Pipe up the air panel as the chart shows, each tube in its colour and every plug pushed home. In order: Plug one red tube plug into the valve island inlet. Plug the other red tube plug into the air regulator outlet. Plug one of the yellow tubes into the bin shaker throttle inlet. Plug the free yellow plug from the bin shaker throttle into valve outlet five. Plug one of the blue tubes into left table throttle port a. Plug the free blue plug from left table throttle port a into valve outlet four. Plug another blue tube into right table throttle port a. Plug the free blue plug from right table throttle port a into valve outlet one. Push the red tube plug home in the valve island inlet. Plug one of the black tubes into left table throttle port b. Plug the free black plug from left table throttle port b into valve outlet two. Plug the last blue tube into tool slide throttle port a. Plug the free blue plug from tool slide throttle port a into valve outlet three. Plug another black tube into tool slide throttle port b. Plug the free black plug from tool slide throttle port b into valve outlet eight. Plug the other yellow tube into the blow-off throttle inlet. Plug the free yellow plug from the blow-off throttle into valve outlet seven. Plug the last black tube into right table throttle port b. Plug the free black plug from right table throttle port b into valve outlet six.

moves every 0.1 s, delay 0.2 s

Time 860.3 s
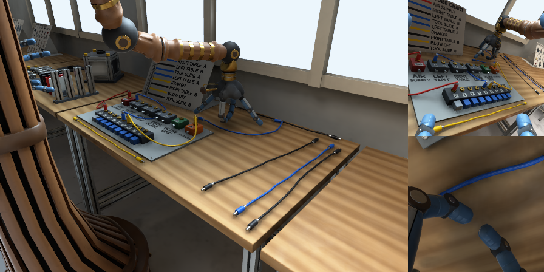C527 R527618532499600500541501591018t500481663i646500657m500519663r357500660e437526486 L337564544598498518504405468196t500610679i610500679m500391679r391500679e287495455

R496500496500502500500
R492500493500505500500
R489499490500507500500
R487499490500508500500e487506489
R488500490500508500500
R489501492500508500500
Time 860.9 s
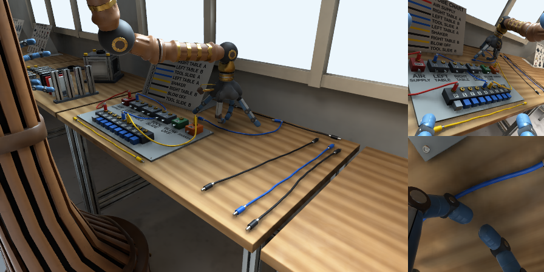C527 R524618530499600500547501588018t500481663i646500657m500519663r357500660e434528483 L337564544598498518504405468196t500610679i610500679m500391679r391500679e287495455

R491503492500507500500
R493503493500506501500
R495504493500505501500
R497503496500504500500
hold
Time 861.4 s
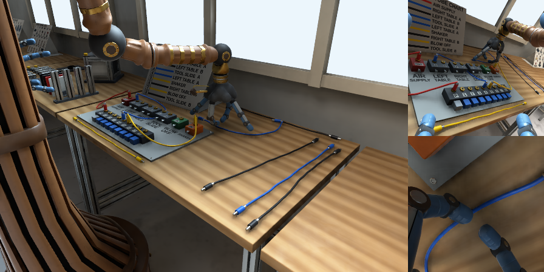C527 R519620526500600499559501580018t500481663i646500657m500519663r357500660e430531477 L337564543598498518504405468196t500610679i610500679m500391679r391500679e287495455

hold
hold
R500502500
R500504500
R500505500
R500505500
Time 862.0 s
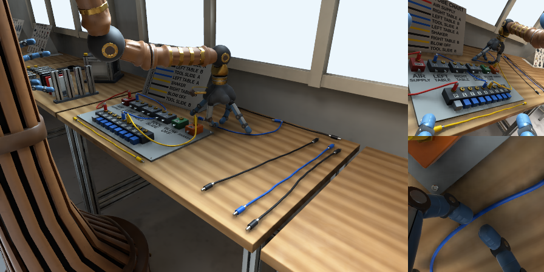C527 R518621525500600499562501578018t500481663i646500657m500519663r357500660e429531476 L337564544598498518504405468196t500610679i610500679m500391679r391500679e287495455

R500504500
R500502500
R500501500
R500501499
hold
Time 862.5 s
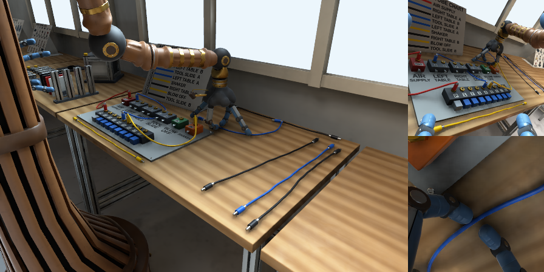C527 R518623525500600499562501578018t500481663i646500657m500519663r357500660e430531476 L337564544598498518504405468196t500610679i610500679m500391679r391500679e287495455

R500500499
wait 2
Rt500505500m500495500r497500497
hold
Rt500505500m500495500
Rt500505500m500495500
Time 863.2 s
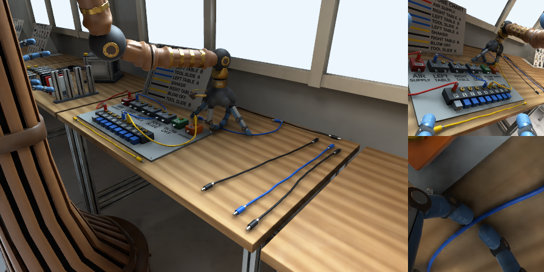C527 R518624525500600499562501578014t500483663i646500657m500517663r358500661e430531476 L337564544598498518504405468196t500610679i610500679m500391679r391500679e287495455

Rt500505500m500495500
Rt500505500m500495500
Rt500505500m500494500
Rt500501499m500498498
Rt500503497i497500503m500495496r498500499
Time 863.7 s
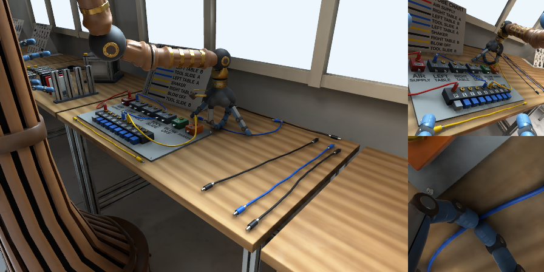C527 R518624525500600499562501578000t500491663i646500657m500510663r358500661e430531476 L337564544598498518504405468196t500610679i610500679m500391679r391500679e287495455

Rt500504497i493500506m500494495r503500502
Ri491500508r506500505
Ri492500507r508500506
Ri492500506r508500506
hold
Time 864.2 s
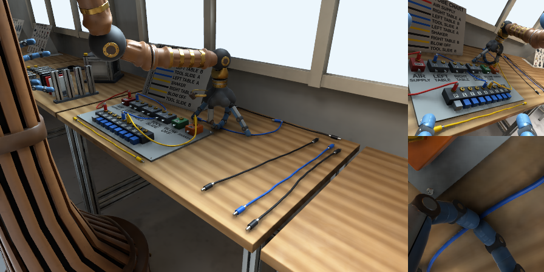C527 R518624525500600499562501578000t500492663i640500663m500509663r361500664e430531476 L337564544598498518504405468196t500610679i610500679m500391679r391500679e287495455

Rt500503498i497500502m500495497r505500503
Ri502500499r503500502
R500500499
R500498500m500494496r503500502
R500496500
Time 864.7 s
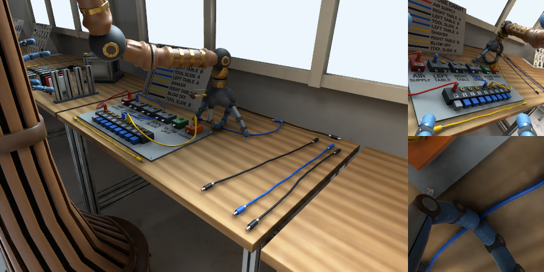C527 R518623525499600500562501578000t500492664i634500668m500509664r368500668e430531476 L337564543598498518504405468196t500610679i610500679m500391679r391500679e287495455

R500494499t500504497i499500500
R500493499i498500501r503500501
R500492499i497500502r503500502
R499491499i494500504r504500502
R500490499i494500504r504500502
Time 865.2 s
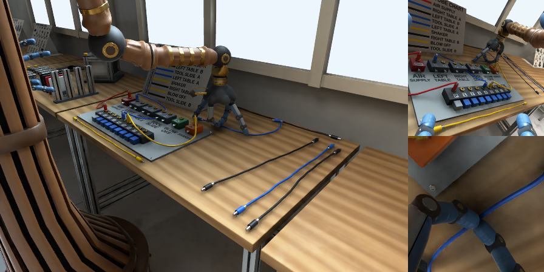C527 R518621525500600499562501578000t500492664i633500668m500509664r372500671e430531476 L337564544598498518504405468196t500610679i610500679m500391679r391500679e287495455

R500488500
R500488500i497500502m500493495r503500501
R501487500i497500501r502500501e498499504
R501486500r502500501
R500486501i498500501
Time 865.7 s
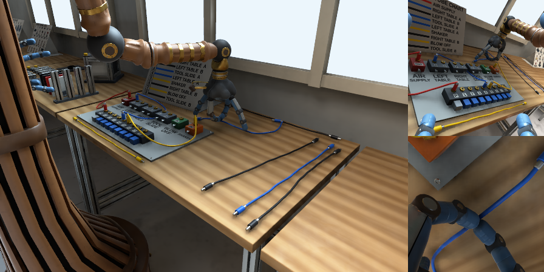C527 R519615525500600500562500578000t500492664i627500672m500509664r377500673e429531475 L337564543598498518504405468196t500610679i610500679m500391679r391500679e287495455

R500489500i496500502
R500494500
R500497499
hold
hold
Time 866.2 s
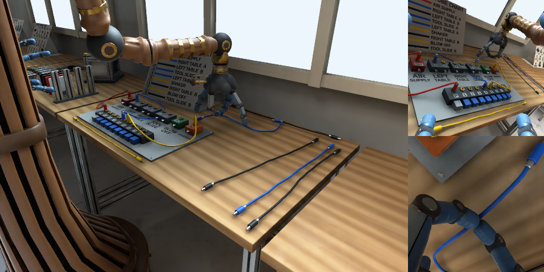C527 R519610526500600499562501578000t500492664i622500674m500509664r379500674e428531476 L337564543598498518504405468196t500610679i610500679m500391679r391500679e287495455

hold
hold
hold
hold
hold
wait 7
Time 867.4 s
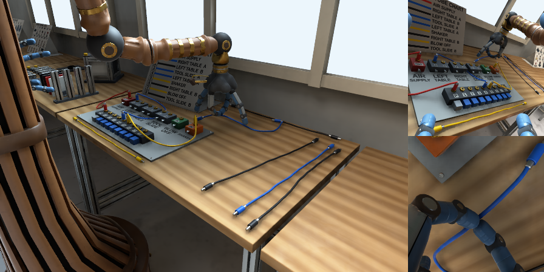C527 R519609526500600499562501578000t500492664i621500674m500509664r379500674e428531476 L337564544598498518504405468196t500610679i610500679m500391679r391500679e287495455

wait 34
R500497500
R500494500
R500492500
R500491499
R500490499
R500489499
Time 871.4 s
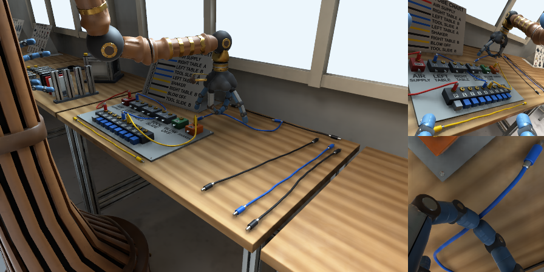C527 R519608526500600499562501578000t500492664i621500674m500509664r379500674e428531476 L337564544598498518504405468196t500610679i610500679m500391679r391500679e287495455

R500490499
R500490499
R500492500
R500495500
R500497499
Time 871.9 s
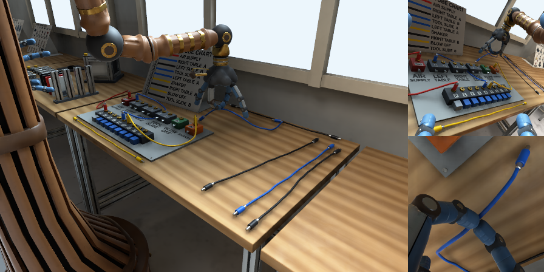C527 R519602526500600500562500578000t500492664i621500674m500509664r379500674e428531476 L337564544598498518504405468196t500610679i610500679m500391679r391500679e287495455

hold
hold
hold
hold
hold
